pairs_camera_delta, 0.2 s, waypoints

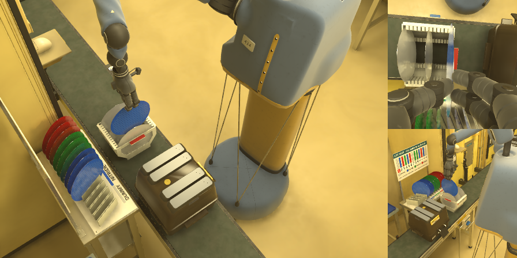R -271 -106 1775, 4 60 80, 60 63 -50, 0, tips 0 -9 176, 15 8 177, -15 8 177. Base. Camera 1811, 2 -55 -84

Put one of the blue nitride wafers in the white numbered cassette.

position x=+0 y=+20 z=+34 rotation rx=-0.3 ry=-0.1 rz=+0.1 thumb thumb_x=+0 thumb_y=+15 thumb_z=-7 index index_x=+0 index_y=-13 index_z=-6 middle middle_x=+0 middle_y=-11 middle_z=-5 | base forward=+0 left=+0 turn_left=+0.0
